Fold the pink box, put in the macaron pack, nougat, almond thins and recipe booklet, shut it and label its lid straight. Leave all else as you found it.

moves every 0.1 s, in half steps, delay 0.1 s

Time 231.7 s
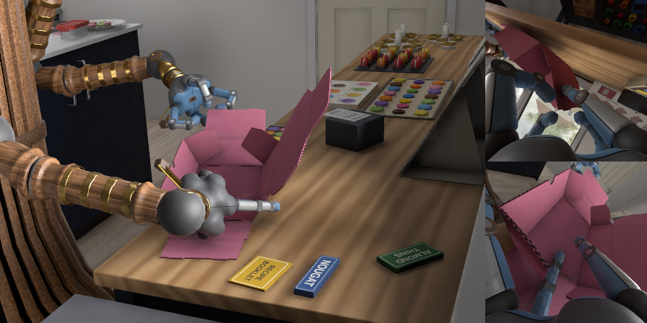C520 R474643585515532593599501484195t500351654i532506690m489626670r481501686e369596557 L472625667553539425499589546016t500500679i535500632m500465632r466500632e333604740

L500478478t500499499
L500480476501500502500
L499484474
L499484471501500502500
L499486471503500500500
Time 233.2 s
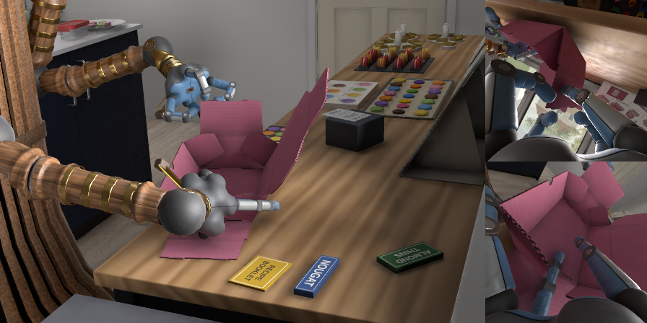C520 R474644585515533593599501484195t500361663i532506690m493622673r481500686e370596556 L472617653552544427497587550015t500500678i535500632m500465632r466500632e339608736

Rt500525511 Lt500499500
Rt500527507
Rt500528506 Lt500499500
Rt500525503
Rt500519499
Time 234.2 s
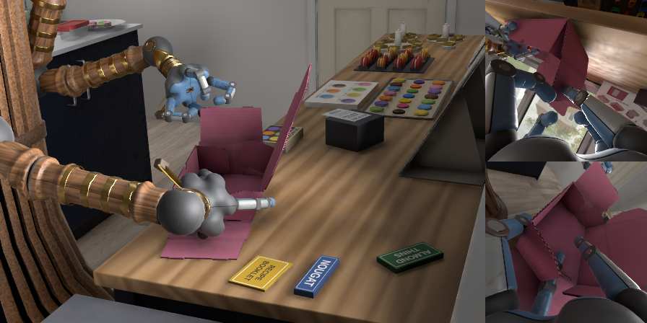C520 R474644585515533593599500484191t500405677i532506690m498615676r481501686e369596557 L472617653552544427497587550016t500500679i535500632m500465632r466500632e339608736

Rt500496501
Rt500509503 Lt500499499
hold
Rt500514502
Rt500515501
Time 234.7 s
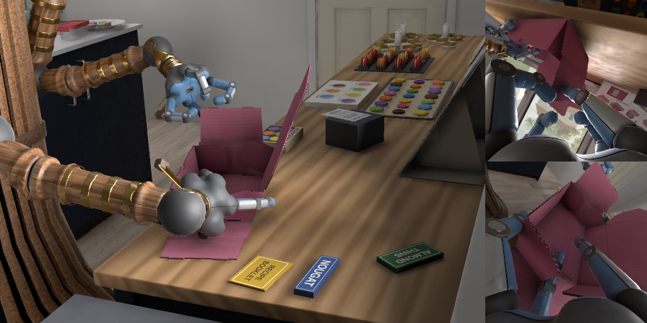C520 R474644585515533593599501484192t500403679i532506690m498615676r481501686e370596556 L472617653552544427497587550016t500500679i535500632m500465632r466500632e339608736

Rt500514500
Rt500508500
Rt500501501
Rt500496501
hold
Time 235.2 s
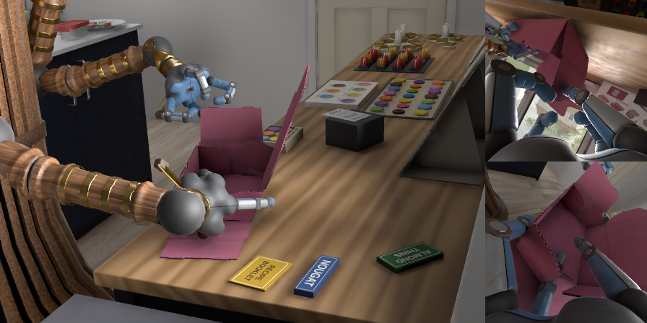C520 R474644585515533593599501484185t500411679i532506690m498615676r481502686e369596557 L472617653552544427497587550015t500500679i535500632m500465632r466500632e339608736

Rt500500499m502500500
Rt500499499m502491503
Rt500498499
Rt500495500
Rt500495500
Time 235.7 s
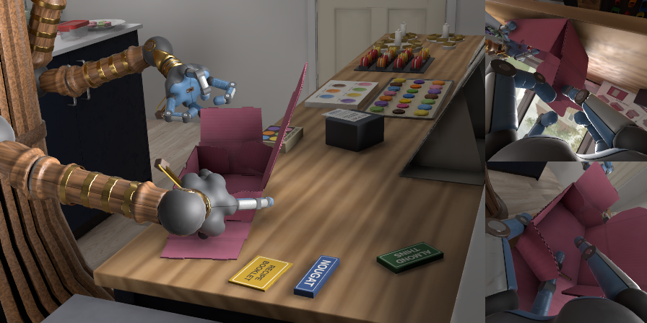C520 R474644585515533593599501484185t500406678i532506690m499611677r481501686e370596556 L472617653552544427497587550015t500500679i535500632m500465632r466500632e339608736

Rt500496501
Rt500500501
Rt500504502
hold
Rt500509500
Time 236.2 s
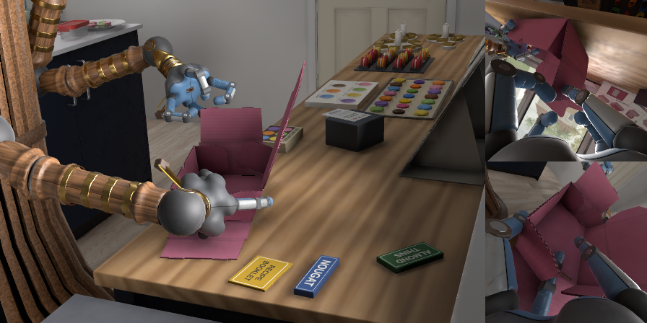C520 R474644585515533593599500484188t500403679i532506690m499610678r481501686e369596556 L472617653552544427497587550015t500500679i535500632m500465632r466500632e339608736

Rt500510498
Rt500510497
Rt500505497 Lt500499500
Rt500499500
Rt500496502
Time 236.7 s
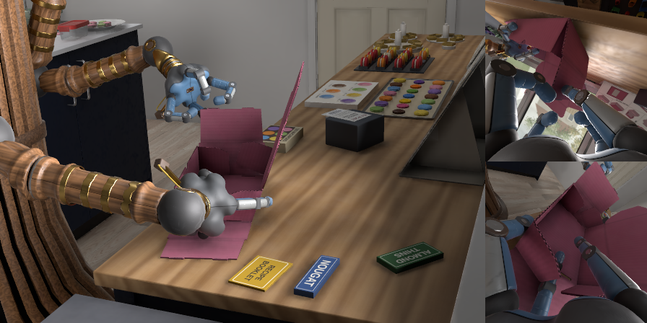C520 R474644585515533593599500484179t500411676i532506690m499610678r481501686e369596557 L472617653552544427497587550015t500500679i535500632m500465632r466500632e339608736

Rt500502504
Rt500500502
Rt500499502 Lt500500499
Rt500495501 Lt500501500
Rt500494500 Lt500499499
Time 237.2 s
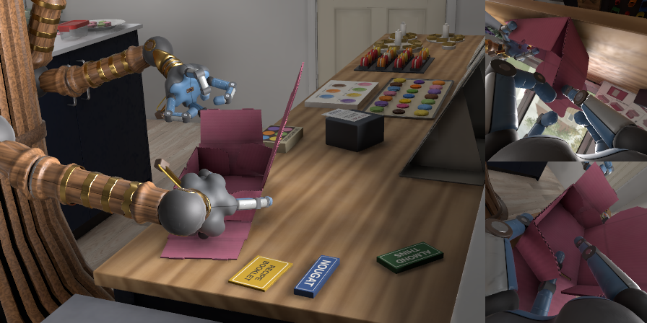C520 R474644585515533593599500484183t500407680i532506690m499610678r481501686e370595556 L472617653552544427497587550015t500500679i535500632m500465632r466500632e339608736

Rt500495499
Rt500499498
hold
hold
Rt500511501m501498501
Rt500525499m501487503
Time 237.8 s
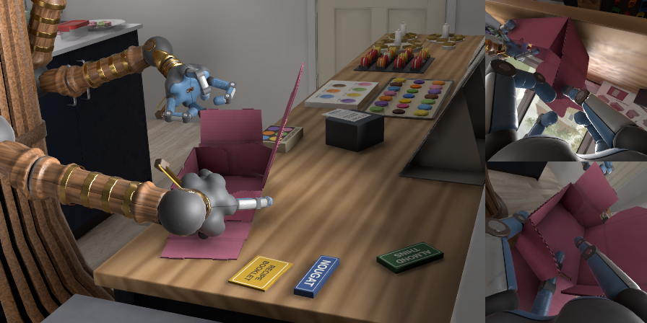C520 R474644585515533593599500484187t500402678i532506690m499609678r481500686e370596556 L472617653552544427497587550015t500500679i535500632m500465632r466500632e339608736

Rt500528499
Rt500527497
Rt500525499
Rt500522501 Lt500499500
Rt500518503
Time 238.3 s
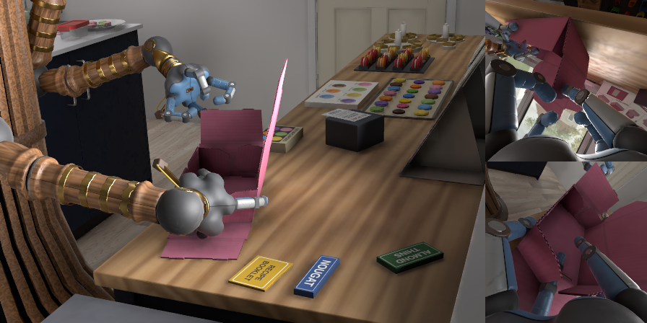C520 R473644585515533593599500484166t500416677i532506690m500602679r480506686e369596557 L472617653552544427497587550015t500500679i535500632m500465632r466500632e339608736

Rt500515505
hold
hold
hold
hold
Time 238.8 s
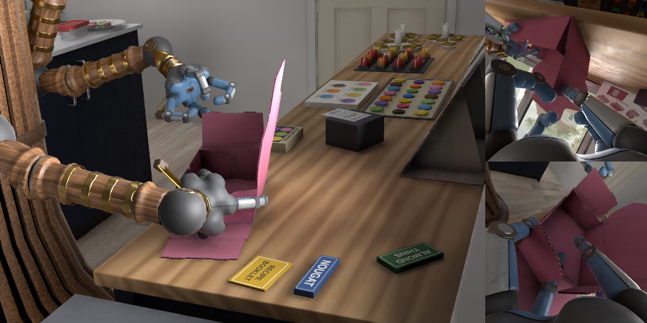C520 R473643585514532594599500486165t500417682i532506690m500601680r481505686e370595556 L472617653552544427497587550015t500500679i535500632m500465632r466500632e339608736

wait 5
Lt500500499
hold
hold
Lt500499500
Rt500476496m500486503 Lt500498499
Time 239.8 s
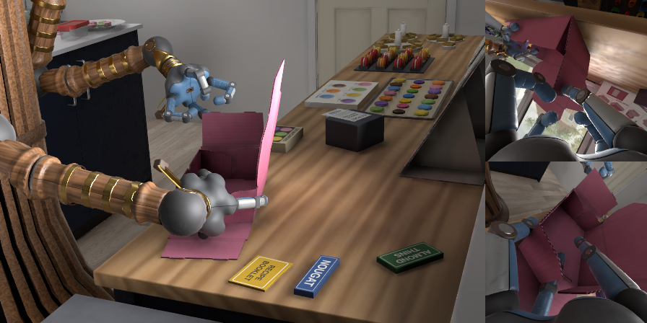C520 R473643585513532594599500486165t500417682i532506690m500601680r481505686e370595556 L472617653552544427497587550016t500500678i535500632m500465632r466500632e339608736

Rt500471493m500484503
Rt500471492 Lt500499500
Rt500492497
Rt500508502
Rt500512504 Lt500501500
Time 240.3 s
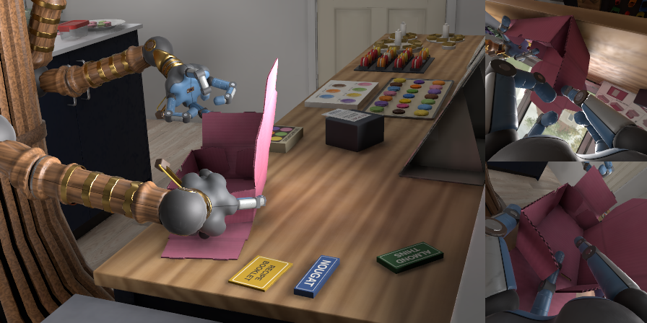C520 R474643585515533593599500484186t500388675i532506690m501593681r480500687e370595556 L472617653552544427497587550014t500499678i535500632m500465632r466500632e339608736

Rt500514504
hold
hold
hold
hold
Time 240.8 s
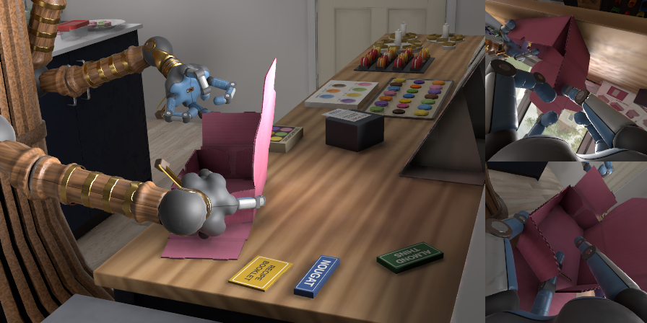C520 R474643585515533593599500485171t500403680i532506690m501593681r480501687e370595556 L472617653552544427497587550015t500500678i535500632m500465632r466500632e339607736

L499498496
L499498491503500500500
L500498486504500502500
L499498481505502504500t500501501
L498498480505502504500
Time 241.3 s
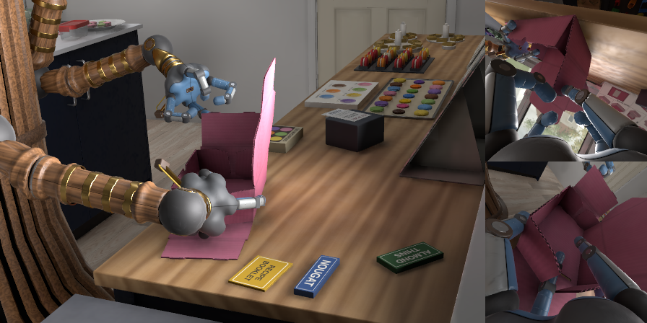C520 R474643585515533593599500485170t500403680i532506690m501593681r480501687e370595556 L472616650551546427496586551015t500500678i535500632m500465632r466500632e340608736

L500496478505502504500
L500498476506502505500
L500500476505500507500
L499500474505500507500t500499500
L500500476507502507500
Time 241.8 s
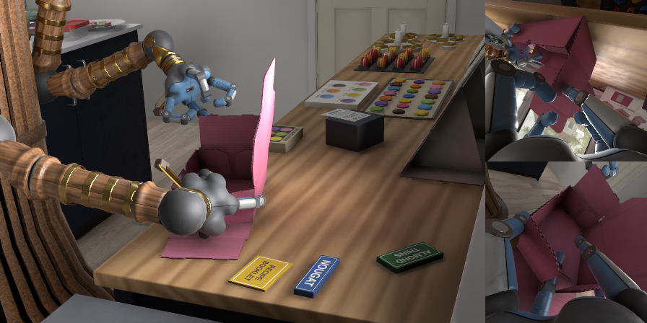C520 R474643585515533593599500485170t500403680i532506690m501593681r480501687e370595556 L472616644548552429492583556016t500501679i535500632m500465632r466500632e346611734

L500500476509502509500t500501500
L498502477509502509500t500501500
L498502477509502509500
L500502478509502509500t500499499
L499502481507502507500
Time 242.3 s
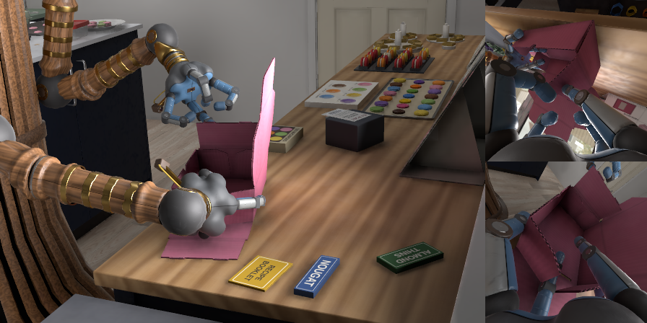C520 R474643585515533593599500485170t500404680i532506690m501593681r480501687e370595556 L472617637543561433487577562017t500501680i535500632m500465632r466500632e356614730

L501502487505500507500
L498502494502500503500
hold
Lt500499500
L499500498
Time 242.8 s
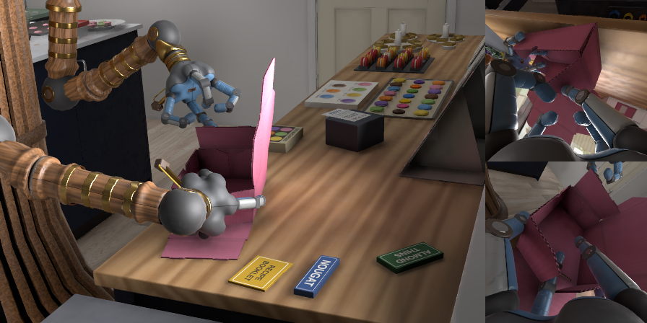C520 R474643585515533593599500485170t500404680i532506690m501593681r480501687e370595556 L472618635541564435485575565015t500500678i535500632m500465632r466500632e361615729

hold
L499502496501502502500
L499504491503504505500
L499508484506506508500
L501510480507508510500t500501500
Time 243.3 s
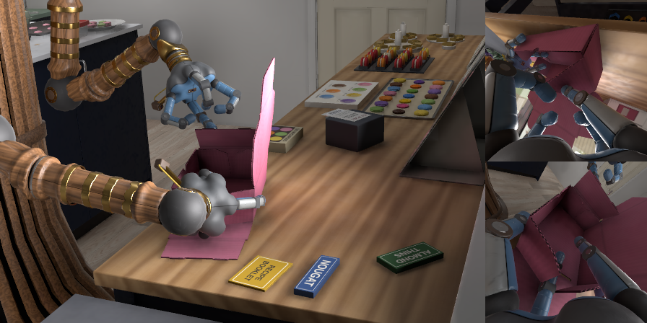C520 R474643585515533593599500485170t500404680i532506690m501593681r480501687e370595556 L471618634538567436484573566014t500499678i535500632m500465632r466500632e363615728

L501512480509508509500
L502516482510508510500
L503518483510510510500
L503520483511510509500
L503520483511508509500t500502501
